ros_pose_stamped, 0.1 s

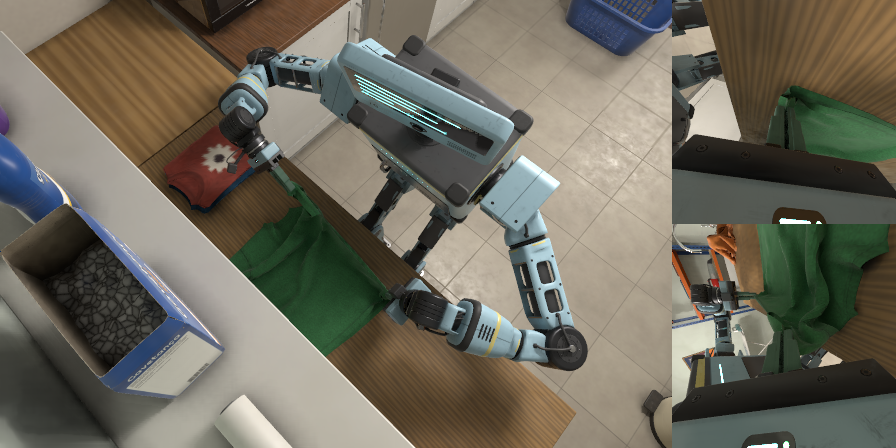R 356 -212 1047, 0 85 -53, 14 -52 -84, 2. L 362 172 959, -10 -45 -89, 99 0 -11, 2. Base. Camera 691 257 2134, -29 -26 -92, -69 72 2
right_pose: {position: {x: 0.3561, y: -0.2117, z: 1.0472}, orientation: {x: -0.871, y: -0.063, z: -0.032, w: 0.486}}
right_gripper: {position: 0.0025}
left_pose: {position: {x: 0.3615, y: 0.1721, z: 0.9593}, orientation: {x: 0.679, y: 0.695, z: -0.201, w: 0.125}}
left_gripper: {position: 0.0023}
base: {forward: 0.0000, left: 0.0000, turn_left: 0.000}

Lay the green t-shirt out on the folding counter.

right_pose: {position: {x: 0.3788, y: -0.2131, z: 1.0318}, orientation: {x: -0.876, y: -0.054, z: -0.029, w: 0.477}}
right_gripper: {position: 0.0001}
left_pose: {position: {x: 0.3777, y: 0.1692, z: 0.9564}, orientation: {x: 0.677, y: 0.697, z: -0.217, w: 0.099}}
left_gripper: {position: 0.0000}
